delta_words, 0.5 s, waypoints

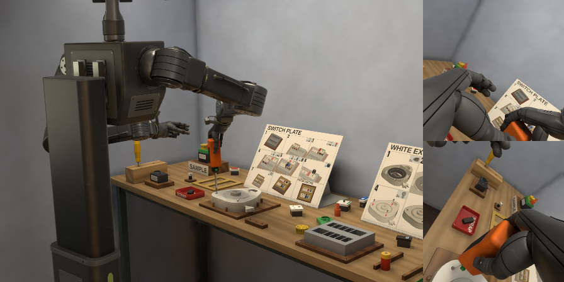R 0 441 2028, 0 100 -2, -38 2 92, 35, tips 20 19 104, 16 69 106, 1 65 106, -11 64 102, -23 66 92. L -105 358 2020, 96 25 9, 7 7 -99, 70, tips 12 2 104, 20 -81 105, 5 -81 105, -8 -34 55, -18 -33 50. Base. Camera 669, -1 20 98, 100 3 0

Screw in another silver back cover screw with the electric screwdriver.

R up 5 ccw 7 close 15t493529489i502491500m502482495r501497499l500500500 L down 1 open 1t500500500i500500500m500500500r500500499l500500500 B500500500
